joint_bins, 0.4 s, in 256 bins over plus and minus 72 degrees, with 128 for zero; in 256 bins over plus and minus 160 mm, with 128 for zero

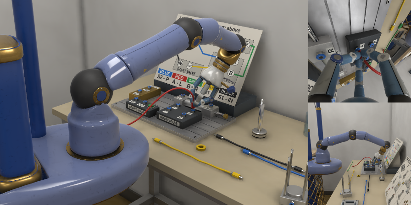R joints -6 67 23 50 -3 93 -145, 529 198 79, -54 13 -83, -80 20 56, 4, tips 0 -6 143, 11 4 145, -11 4 144. Torso joints 580. Base. Camera -334 -1049 731, 44 80 -40, 87 -49 0

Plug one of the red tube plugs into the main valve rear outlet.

128 129 128 128 128 127 128 5 128 128 129 129 128 129 128 128 129 128 128 128 128
